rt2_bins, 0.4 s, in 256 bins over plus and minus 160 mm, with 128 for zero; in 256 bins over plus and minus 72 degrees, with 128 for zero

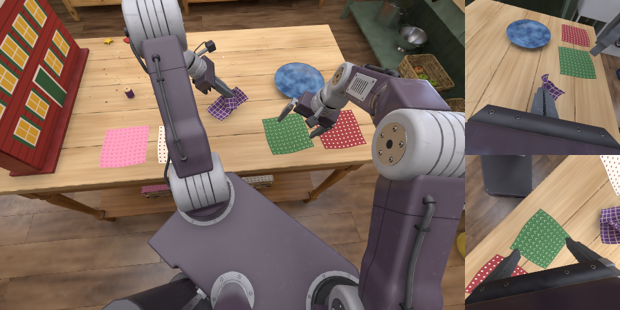R 439 136 93, 5 26 -97, -26 94 23, 110. L 403 403 90, 45 -45 -77, -71 -71 0, 2. Camera -12 44 698, 34 28 -90, 64 -77 0

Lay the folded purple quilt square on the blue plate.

0 128 128 128 128 128 128 0 159 119 113 148 148 130 255
